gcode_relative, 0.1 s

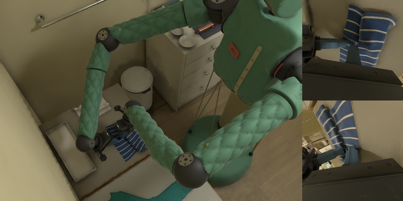R 714 -164 816, -67 0 -74, 74 1 -67, 0. L 671 -166 834, 37 1 -93, -93 -1 -37, 0. Base. Camera 908 455 2224, -29 -44 -85, -84 55 0

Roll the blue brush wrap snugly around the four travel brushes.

T1 G91 G1 X0.0 Y0.0 Z0.0 A0.0 B0.0 C0.0 S4.5
T2 G91 G1 X0.0 Y0.0 Z-1.9
